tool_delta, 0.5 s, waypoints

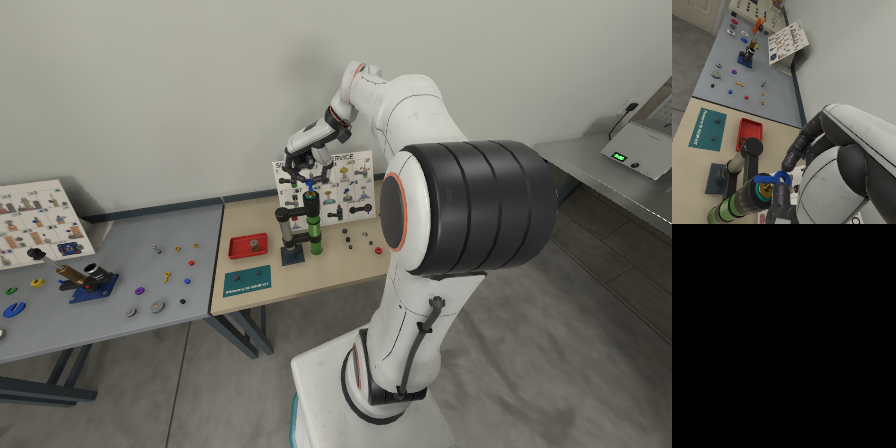R -81 415 549, 0 100 0, -98 0 21, 7, tips 24 46 155, 25 85 156, 9 63 89, -14 61 80, -31 59 72. Base. Head -23 48. Camera 1521, 0 74 67, 100 0 0

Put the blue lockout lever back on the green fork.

R501500511500500501493t501507497i501494497m500500500r500500500l501500500 B500500500
